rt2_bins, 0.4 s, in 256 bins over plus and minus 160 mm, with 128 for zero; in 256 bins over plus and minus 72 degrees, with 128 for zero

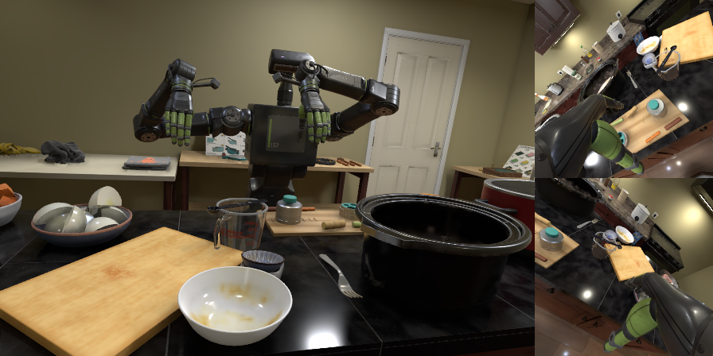R 375 -387 208, 0 0 -100, 100 0 0, 96, tips 15 -12 123, 21 106 124, 4 106 125, -13 107 122, -28 104 102. L 428 -30 240, -1 0 -100, -100 0 1, 96, tips 15 12 123, 21 -106 124, 4 -106 125, -13 -107 122, -28 -104 102. Base. Camera 1360 -366 325, -95 23 -22, 22 97 8

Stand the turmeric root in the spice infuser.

0 127 129 129 128 128 128 0 128 128 128 128 128 128 128 128 128 128 128 128 128 128 128 127 129 128 128 128 128 0 128 128 128 128 128 128 128 128 128 128 128 128 128 128 128 138 157 128
